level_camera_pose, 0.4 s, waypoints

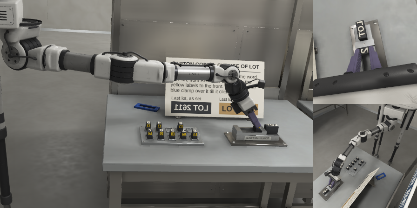R 400 502 1237, 58 81 6, 10 0 -99, 21. Base. Camera 571, 2 34 94, 100 -7 0
R600626559558581506510500401021 B500500500

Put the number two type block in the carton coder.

R600628559558581506510500401012
